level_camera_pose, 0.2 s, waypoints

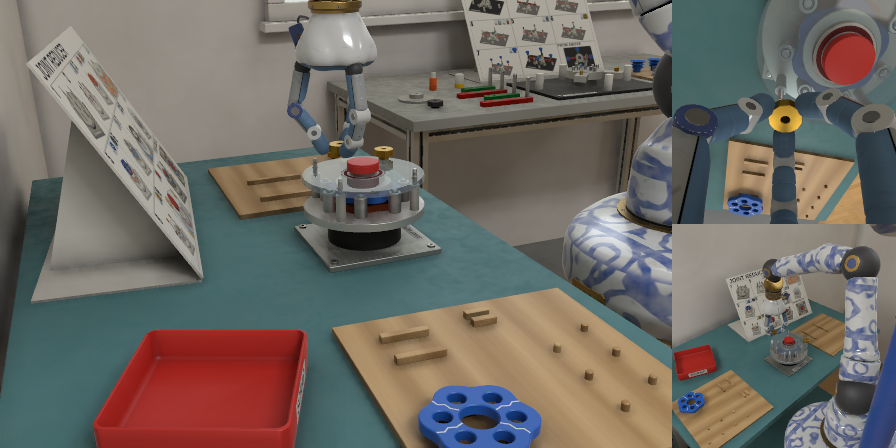R -4 211 821, -1 100 0, 100 1 1, 20, tips 0 -16 146, 16 9 146, -16 9 146. Base. Camera 361, -1 36 93, 100 3 0
R499553455499600500600501501020t500500500i500500500m500500500 B500500500

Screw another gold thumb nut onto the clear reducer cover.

R499556453499600500600501510005t500513494i485491492m516491491
